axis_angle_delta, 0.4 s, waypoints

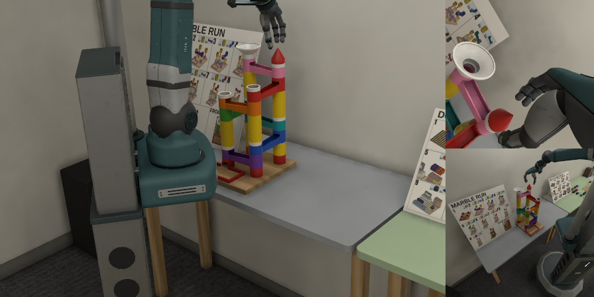R 405 388 426, 11 -5 -99, 56 83 2, 57, tips 15 11 124, 21 83 125, 4 83 125. Base. Camera -5 -1346 855, 12 91 -40, 99 -16 -6

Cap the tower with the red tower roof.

position: -5.0 -5.4 4.7; rotation: -0.73 0.68 -0.06 0.1; gripper: 5.7; thumb: 0.0 0.0 0.0; index: 0.0 0.0 0.0; middle: 0.0 0.0 0.0
base: 0.0 0.0 0.0
